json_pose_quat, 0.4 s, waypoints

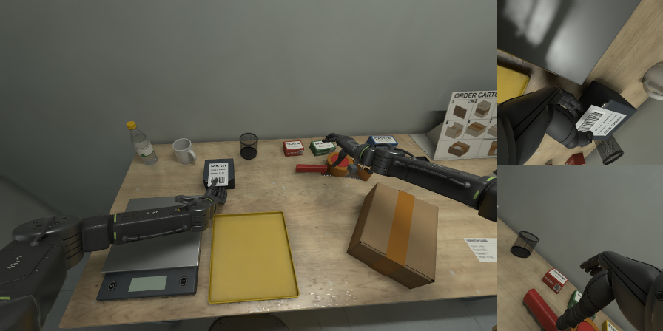R 641 -298 1052, 39 27 -88, 85 25 45, 81, tips 13 -11 103, 17 88 105, 3 90 105, -10 90 102, -24 88 86. L 563 119 957, 98 -20 0, 0 0 100, 34, tips 12 -16 104, 18 -63 105, 3 -63 105, -11 -64 103, -23 -66 92. Base. Head 0 49. Camera 133 -1 1559, 66 0 -75, 0 -100 0
{"right": {"position": [0.641, -0.298, 1.052], "rotation": [0.082, 0.568, 0.786, 0.230], "gripper": 0.081, "thumb": [0.013, -0.011, 0.103], "index": [0.017, 0.088, 0.105], "middle": [0.003, 0.090, 0.105], "ring": [-0.010, 0.090, 0.102], "little": [-0.024, 0.088, 0.086]}, "left": {"position": [0.563, 0.119, 0.957], "rotation": [0.548, 0.545, 0.449, 0.448], "gripper": 0.034, "thumb": [0.012, -0.016, 0.104], "index": [0.018, -0.063, 0.105], "middle": [0.003, -0.063, 0.105], "ring": [-0.011, -0.064, 0.103], "little": [-0.023, -0.066, 0.092]}, "base": [0.000, 0.000, 0.000], "head": [0.000, 0.849]}

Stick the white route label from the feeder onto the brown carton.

{"right": {"position": [0.642, -0.298, 1.052], "rotation": [0.083, 0.565, 0.790, 0.224], "thumb": [0.013, -0.010, 0.103], "index": [0.017, 0.090, 0.104], "little": [-0.023, 0.087, 0.086]}, "left": {"position": [0.565, 0.120, 0.957], "gripper": 0.022, "thumb": [0.012, -0.021, 0.104], "index": [0.017, -0.054, 0.105], "middle": [0.003, -0.055, 0.105], "ring": [-0.011, -0.054, 0.103], "little": [-0.023, -0.059, 0.092]}, "base": [0.000, 0.001, 0.000], "head": [-0.017, 0.849]}
